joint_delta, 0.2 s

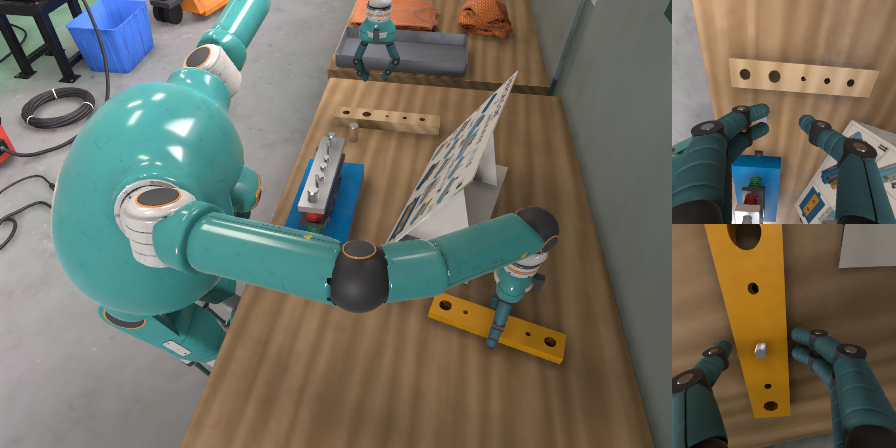R joints 112 54 -90 59 105 -80 -37, 654 -247 23, 2 4 -100, 43 90 4, 66, tips 0 -67 145, 12 16 147, -12 16 147. L joints 135 99 -99 101 -70 94 18, 462 404 172, 0 0 -100, 98 -18 0, 32, tips 0 25 145, 12 -24 146, -12 -24 147. Torso joints 405. Base. Camera 342 -755 784, 1 70 -71, 100 -2 -1

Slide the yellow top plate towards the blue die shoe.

R495499501500497505500499t500500500i500500500m500500500 L500500500500500500500499t500500500i500500500m500500500 B500500500
